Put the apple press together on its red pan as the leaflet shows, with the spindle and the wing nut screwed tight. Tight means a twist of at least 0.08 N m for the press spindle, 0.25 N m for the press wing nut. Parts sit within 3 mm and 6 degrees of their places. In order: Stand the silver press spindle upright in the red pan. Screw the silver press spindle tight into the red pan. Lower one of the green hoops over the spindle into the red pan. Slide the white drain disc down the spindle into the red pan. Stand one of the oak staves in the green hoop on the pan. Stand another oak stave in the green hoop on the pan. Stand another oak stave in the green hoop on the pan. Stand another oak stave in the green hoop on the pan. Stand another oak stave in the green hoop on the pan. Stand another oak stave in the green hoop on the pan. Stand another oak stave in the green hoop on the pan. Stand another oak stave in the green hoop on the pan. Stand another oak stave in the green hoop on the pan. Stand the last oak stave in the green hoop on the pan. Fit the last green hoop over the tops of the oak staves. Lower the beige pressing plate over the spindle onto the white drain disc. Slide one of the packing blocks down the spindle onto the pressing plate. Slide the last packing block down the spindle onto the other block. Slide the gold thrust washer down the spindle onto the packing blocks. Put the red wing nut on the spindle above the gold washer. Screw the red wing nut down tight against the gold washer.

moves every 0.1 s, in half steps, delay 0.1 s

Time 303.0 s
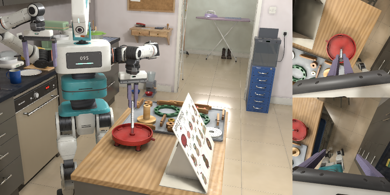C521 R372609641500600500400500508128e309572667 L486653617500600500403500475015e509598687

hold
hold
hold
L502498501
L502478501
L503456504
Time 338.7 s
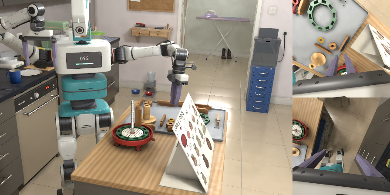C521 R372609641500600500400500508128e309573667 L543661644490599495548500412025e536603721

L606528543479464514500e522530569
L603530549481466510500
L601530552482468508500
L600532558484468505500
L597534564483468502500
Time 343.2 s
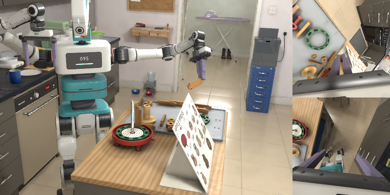C521 R372609641500600500400500508128e309573667 L579634676504578438555446436011e539620771

L405430449492544468500
L403438448491546466500
L401448447491546466500
L400456446489544465500
L401464447489542465500
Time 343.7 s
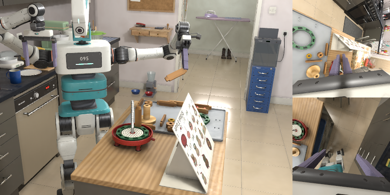C521 R372609641500600500400500508128e309573667 L552616662501573431505431427011e540617765

L400470449490542463500e503482474
L400476449489542462500e501478473
L400480449489542462500
L403486448490540460500
L401492447488540459500
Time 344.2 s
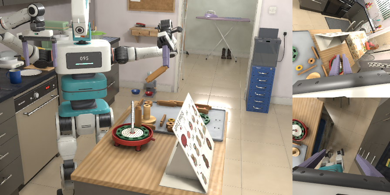C521 R372610641500600500400500508128e309573667 L525609647499566425453433442011e542611757

L400498449488538459500
L402504450488538459500
L404510446486536458500e493474449
L406518443487536457500
L404526442487534457500
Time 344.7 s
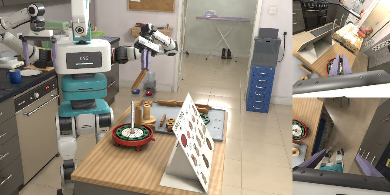C521 R372609641500600500400500508128e309572667 L496611631496558419412460476011e541604739

L404534442487534457500
L407540450487532457500
L413542460487528461500e478488436
L430536474489522469500
L453526486493514478500
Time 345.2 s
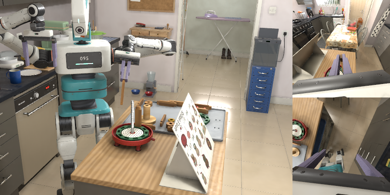C521 R372610641500600500400500508128e309573667 L472621618494551414400495505011e535600721

L478514495497508489500
L494504499
hold
hold
L499522502
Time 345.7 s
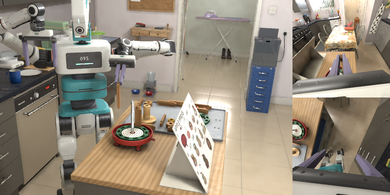C521 R372609641500600500400500508128e309573667 L469623617493550414400500508011e535600719

L501548503
L501570503
L500580500
L500586500
L499584502
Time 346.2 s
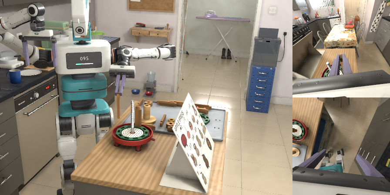C521 R372609641500600500400500508128e309573667 L469639617493550414400500508011e536607718

L499570502e502526496
L500552500
L500528500
hold
hold
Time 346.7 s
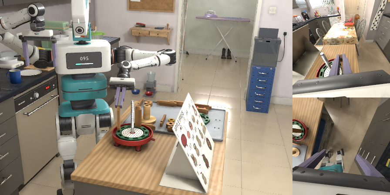C521 R372609641500600500400500508128e309573667 L469653618493550414400500508011e536614717

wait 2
L500500500
L499504502
L499510502
L499512502
L500510500
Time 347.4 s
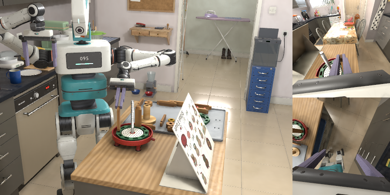C521 R372609641500600500400500508128e309573667 L469655618493550414400500508011e536615717

L500512500
L500512500
L500512500
L500510500
L500510500
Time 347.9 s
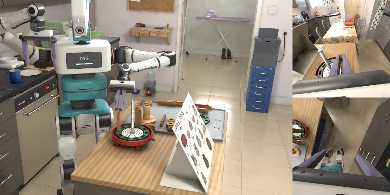C521 R372609641500600500400500508128e309573667 L469658618493550414400500508011e536616717

L500512500
L500512500
hold
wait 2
L500504500502500501514
L500504500502500501507
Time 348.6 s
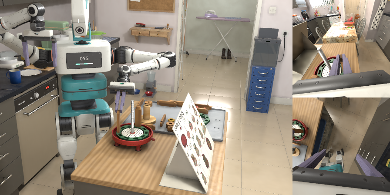C521 R372609641500600500400500508128e309573667 L469659618493549413400500508011e536618717

hold
L500502500
hold
hold
L501488503
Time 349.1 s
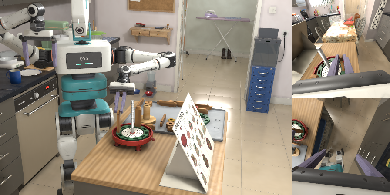C521 R372609641500600500400500508128e309573667 L469660618493550414400500508018e536618717

L501468507
L505458521508500498500
L513464543523500494500
L520482565537500490500
L523506585547502489500
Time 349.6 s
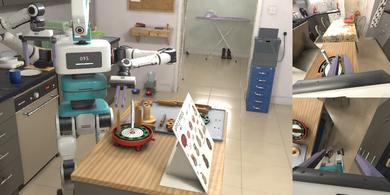C521 R372609641500600500400500508128e309573667 L470653623494557418400501508018e537611720

L524522599554502488500
L524530608557502487500
L524534613557502487497e498474508
L524534615556502489507e498478508
L525536618556502489500
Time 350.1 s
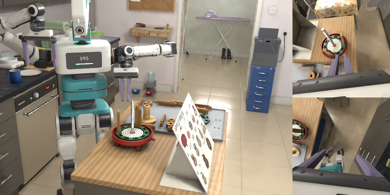C521 R372609641500600500400500508128e309573667 L476658649500588453401507512018e537603725

L525540618558504490500
L526542616558504490500
L525542613558502490500
L526544612558502490500e495506484
L527544610558504490500
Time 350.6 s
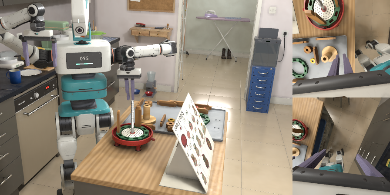C521 R372609641500600500400500508128e309573667 L483669684508599507402507519015e537603725

L525546609558504490500
L525548609555502491500
L525546606552502492500
L521542600548502494500e498532487
L517534582541502495500e498526487
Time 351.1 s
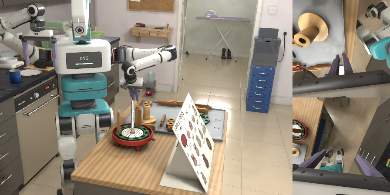C521 R372609641500600500400500508128e309573667 L490682713516583554403503525015e538611721

L512526558529502497500
L506516535517500498500
L503506515
hold
hold
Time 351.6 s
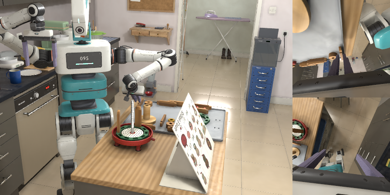C521 R372609641500600500400500508128e309573667 L492687725518570569403500525015e538615720

hold
hold
L498516495
L498534492
L498540495
L499536497500502500485
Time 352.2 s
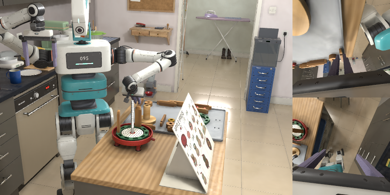C521 R372609641500600500400500508128e309573667 L492690724518570569403500525015e537617718

L500522500
hold
hold
hold
hold
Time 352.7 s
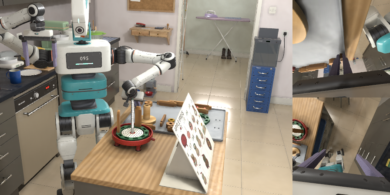C521 R372609641500600500400500508128e309573667 L492695724518570569404500526011e536619717

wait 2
L500480500
L499456497498498499500
L496436482492498498500e501460507
L493426462488498493500
L488424434480494491500e484436483
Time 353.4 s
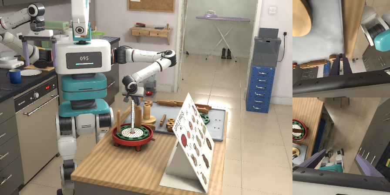C521 R372609641500600500400500508128e309572667 L491687722518573566403501525011e537614719

L485426415473492488500e478426477
L485424406466490487500e468414479
L482424406464488487500e467418485
L480424405461488488500e466424491
L480424405457488486500e461422497
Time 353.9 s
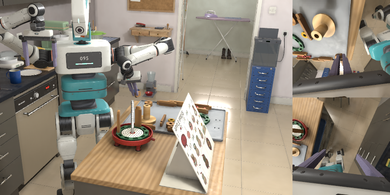C521 R372609641500600500400500508128e309572667 L488666700523586546403518515011e531594714

L480426403457486488500e462430500
L480430398456484490500e463446496
L481434392455484492500e465458493
L482436390455486492500e464462490
L481440388454486493500e465466488
